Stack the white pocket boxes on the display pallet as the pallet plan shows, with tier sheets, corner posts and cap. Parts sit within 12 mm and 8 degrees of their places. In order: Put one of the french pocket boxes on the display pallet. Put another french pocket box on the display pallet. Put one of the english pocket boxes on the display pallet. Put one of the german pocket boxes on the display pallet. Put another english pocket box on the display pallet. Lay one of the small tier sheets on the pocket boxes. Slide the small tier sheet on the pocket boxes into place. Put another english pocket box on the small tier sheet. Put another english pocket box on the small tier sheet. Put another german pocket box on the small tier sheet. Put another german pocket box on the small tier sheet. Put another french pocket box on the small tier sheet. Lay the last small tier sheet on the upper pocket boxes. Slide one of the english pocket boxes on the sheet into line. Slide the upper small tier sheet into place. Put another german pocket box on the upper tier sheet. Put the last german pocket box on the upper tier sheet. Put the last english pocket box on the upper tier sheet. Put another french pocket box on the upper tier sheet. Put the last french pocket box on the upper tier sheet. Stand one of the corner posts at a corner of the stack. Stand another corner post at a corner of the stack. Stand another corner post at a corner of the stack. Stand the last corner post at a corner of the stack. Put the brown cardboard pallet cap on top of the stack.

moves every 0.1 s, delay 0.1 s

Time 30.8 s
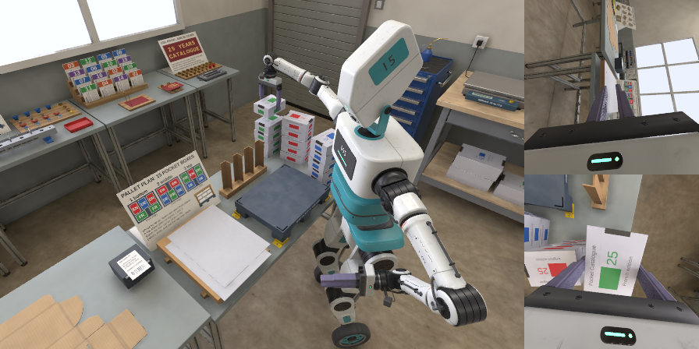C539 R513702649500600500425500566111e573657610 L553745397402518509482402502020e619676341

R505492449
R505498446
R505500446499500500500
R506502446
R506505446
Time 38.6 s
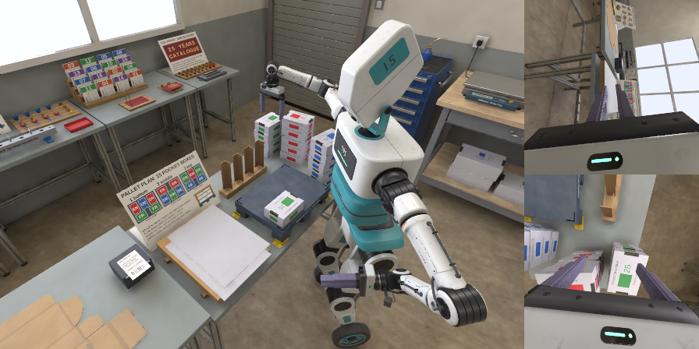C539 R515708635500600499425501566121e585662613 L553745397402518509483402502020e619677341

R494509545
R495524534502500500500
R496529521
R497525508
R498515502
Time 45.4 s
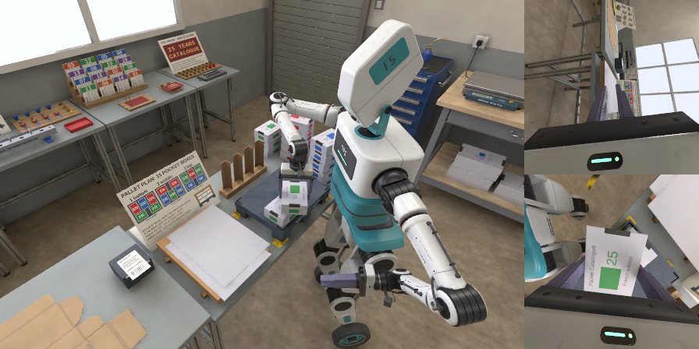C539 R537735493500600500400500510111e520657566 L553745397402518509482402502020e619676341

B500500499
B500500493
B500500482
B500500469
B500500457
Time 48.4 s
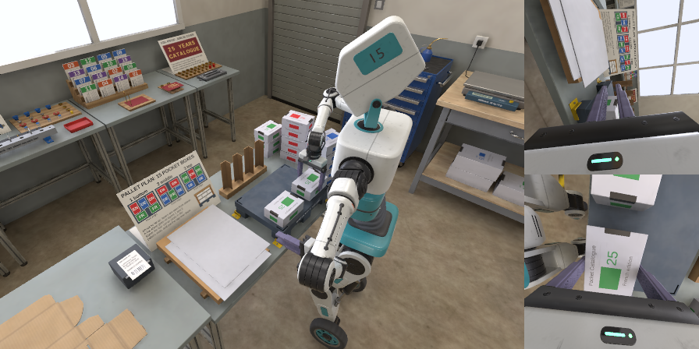C539 R561752534500600500425500566111e589668601 L517745447427518566487402512020e537677363

R501503500
R500499500
hold
hold
R500500500500500500510
R500500500500500500504
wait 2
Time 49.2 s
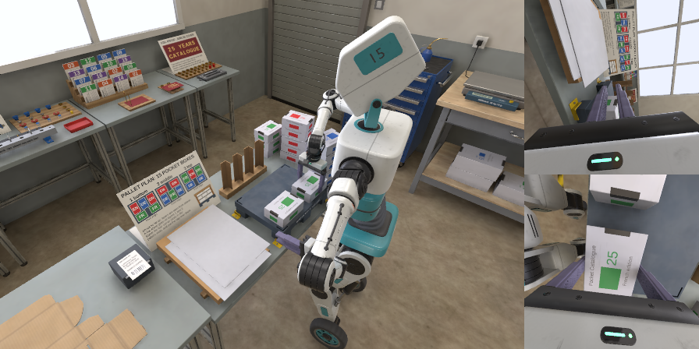C539 R561755534500600500425500566111e589669601 L517745447427518566487402512020e537677363

hold
hold
R500496500
R500487500
R500479500
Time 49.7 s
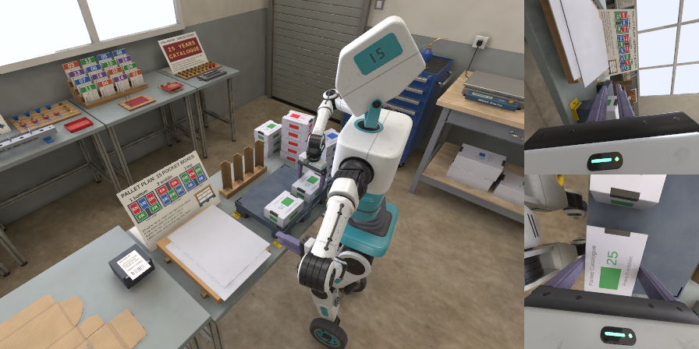C539 R561754534500600500425500566115e589669601 L517745447427518566487402512020e537677363

R500475500e500483501
R500471504500502500500e504479504
R500467510500504500500
R499465521500508500500
R497467532500513499500
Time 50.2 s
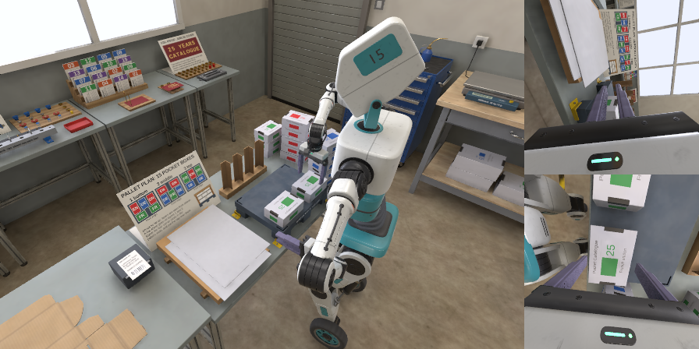C539 R561740536499600500427500568115e592660603 L517745447427518566487402512020e536677363

R497470538500516499503
R497471541500516500500
R497470541500516500500
R497470540501516500500
R497472541501516499500
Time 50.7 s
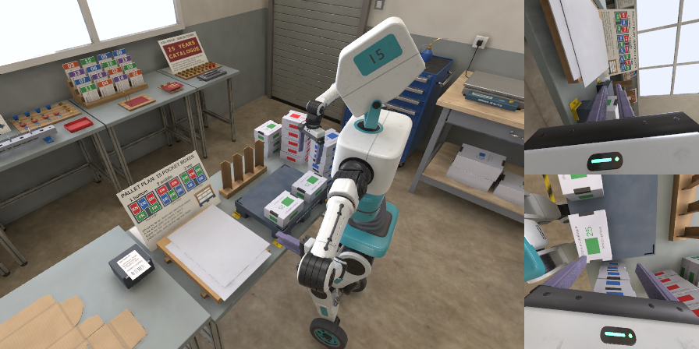C539 R560724554499600499446500584118e612652610 L517745447427518566487402512020e536677363

R497473542501517499500e523491503
R497477543500517500500e523492502
R497483542500517500503
R497489542501517500500
R497493542501517500500
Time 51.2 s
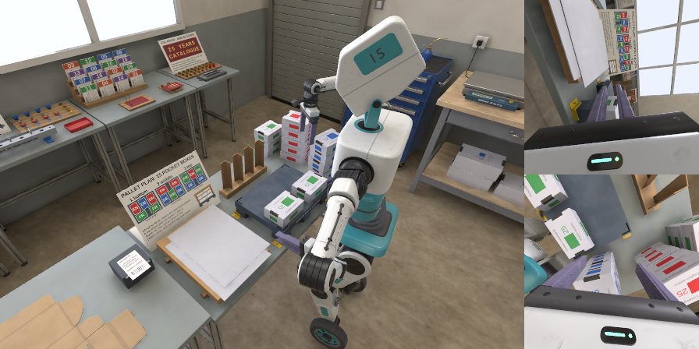C539 R558710577500600499475501597118e626649612 L517745447427518566487402512020e537677363

R497496542501517500500
R497498542501517500500
R497499543501517500500
R497499543501517500500
R496499543501517500500
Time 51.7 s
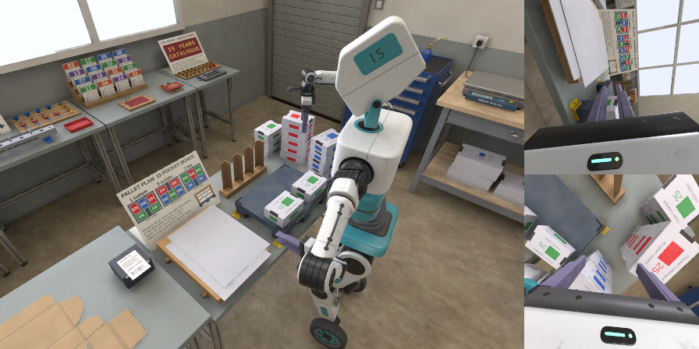C539 R556706602500600499511501599121e630650612 L517745447427518566487402512020e537677363

R496499543501517500500
R497499542501517500503e495495499
R497499540501517500500e493495499
R497498535501514500500
R498499526501510500500
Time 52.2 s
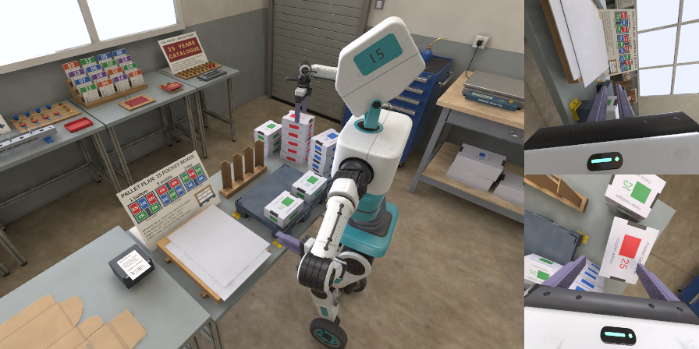C539 R555706626500600499543501590121e628649612 L517745447427518566487402512020e536677363

R499500516501506500503
R499500506
hold
hold
hold
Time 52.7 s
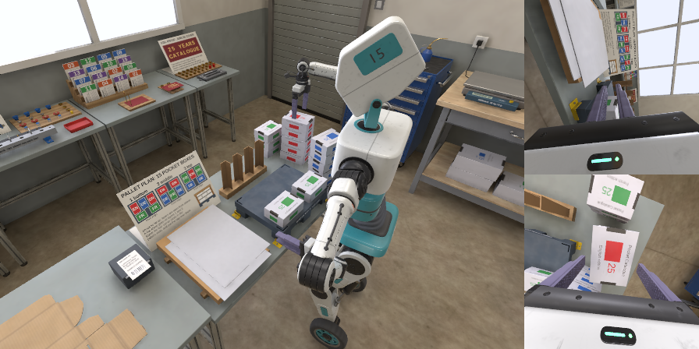C539 R554706633500600500552500586124e625649612 L517745447427518566487402512020e537677363

hold
hold
R499508501
R498517501
R498523500
R499524500
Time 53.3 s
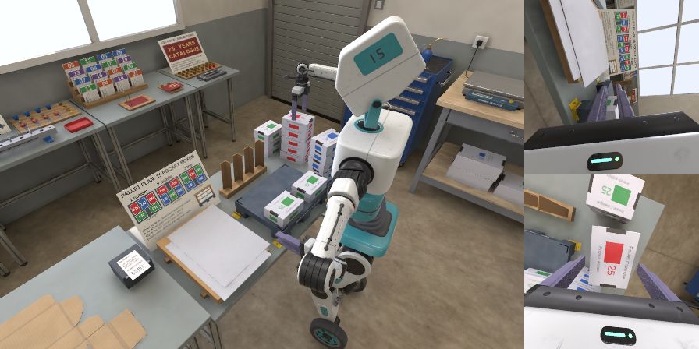C539 R554709634500600500552500586124e625651612 L517745447427518566487402512020e537677363

R500522500
R500517500
R500509500
R500503500
hold
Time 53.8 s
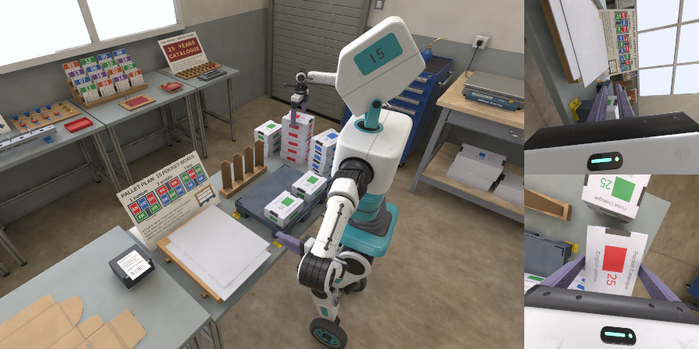C539 R553719634500600500552500586124e625654612 L517745447427518566487402512020e537677363

R500500500500500500460
R500499500500500500460
R500499500500500500460
hold
R500500500
R500500500500500500490
R500500500500500500490
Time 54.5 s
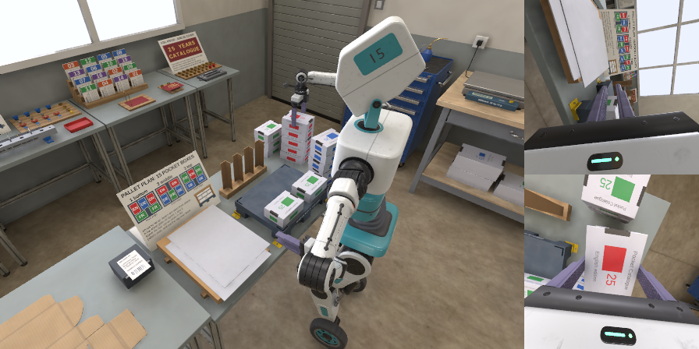C539 R554719634500600500552500586111e626654612 L517745447427518566487402512020e537677363

R500500500500500500490
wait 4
R500493500
R499485498
R494476488
R488472476500501501500
R483483464
R480497456500502500500
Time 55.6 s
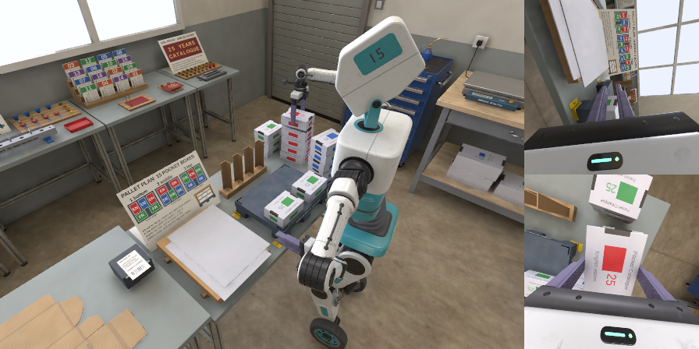C539 R551712629500600500552500585111e624652612 L517745447427518566487402512020e536677363

R478505453e482496497
R478504452499502500500e478495496
R478504452e477497495
R479505453500502500500
R479506453500502500500
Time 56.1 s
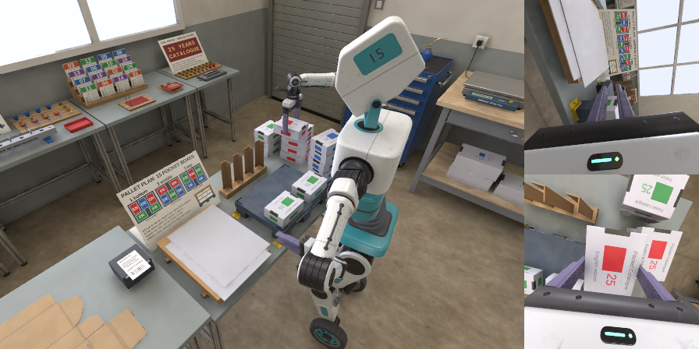C539 R539714603500600500555500583111e614650610 L517745447427518566487402512020e536677363

R478506453
R478506453500501501500
R478506453500502501500
R479506453499502500500
R479506453499502500500
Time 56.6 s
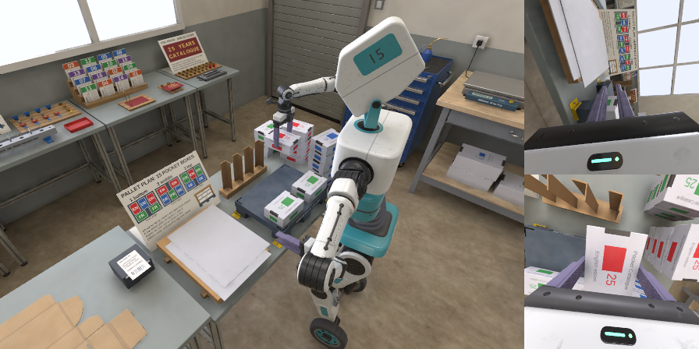C539 R527718578500600501558500581111e597650605 L517745447427518566487402512020e536677363

R478506453500502501500e467499479
R478507453500502501500e467498476
R479507453500502500500
R479507453
R479506453500501501500
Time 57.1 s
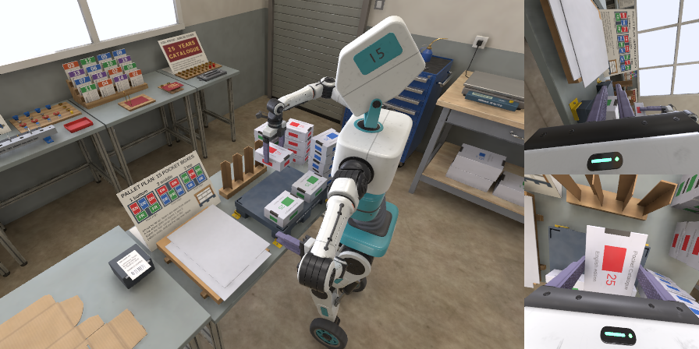C539 R515723552500600500562500578111e578651592 L517745447427518566487402512020e537677363

R479506453500502501500
R478506453
R478507454499502500500
R480510456499502501500
R483515461500502501500
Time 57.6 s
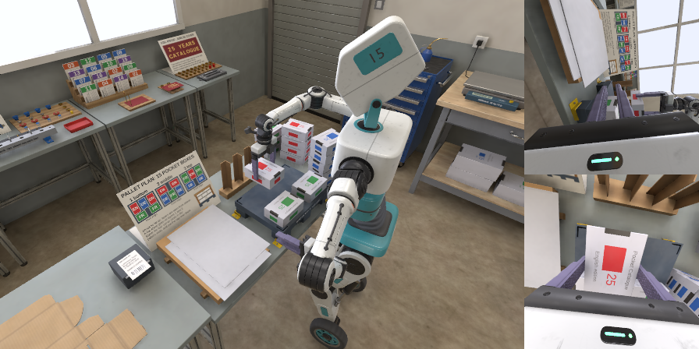C539 R503728526501600500565499576111e562655571 L517745447427518566487402512020e537677363

R488523474
R493530486
R497533495
R499533500
R500527501
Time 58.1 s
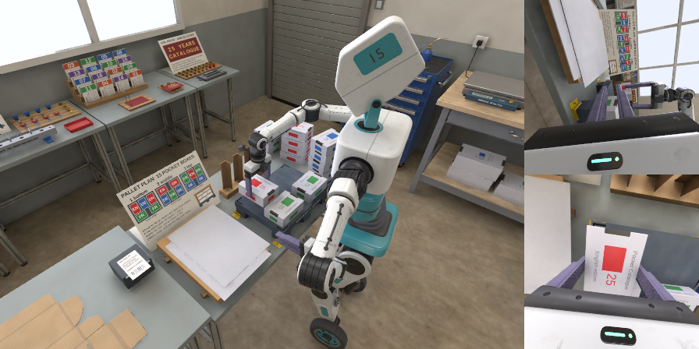C539 R497741513500600500566500575111e556663558 L517745447427518566487402512020e537677363

R500519501
R500512500
R501509500
R501504500
hold
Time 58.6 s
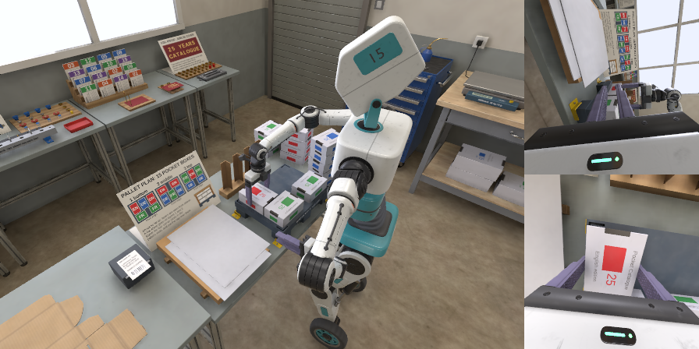C539 R497755513500600500566500575111e556670556 L517745447427518566487402512020e537677363

hold
R500500500500500500510
R500500500500500500504
hold
hold
hold
